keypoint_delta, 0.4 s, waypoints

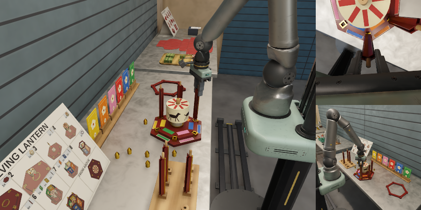R 182 507 961, 0 100 1, -35 -1 94, 26. Base. Camera 1514, 0 52 86, 100 0 0

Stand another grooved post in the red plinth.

R500513500491500524510501476
